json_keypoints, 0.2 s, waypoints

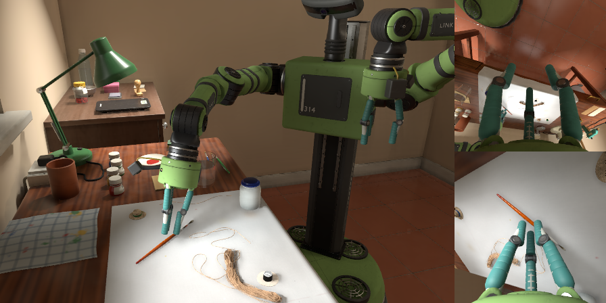R 732 -137 778, 39 2 -92, -43 -88 -20, 17. L 421 198 946, 0 0 -100, -6 100 0, 58. Camera 1219 288 1202, -80 -47 -37, -50 86 0
{"right": {"points": [684.6, -139.4, 888.8, 739.6, -121.0, 782.2, 723.6, -153.8, 774.7]}, "left": {"points": [420.8, 197.7, 1065.6, 418.4, 236.6, 945.6, 423.0, 158.8, 945.6]}}

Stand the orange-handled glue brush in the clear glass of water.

{"right": {"points": [687.8, -139.0, 876.3, 743.8, -122.0, 769.9, 727.3, -154.5, 762.5]}, "left": {"points": [420.8, 198.0, 1065.6, 418.7, 236.1, 945.3, 422.8, 158.4, 945.8]}}
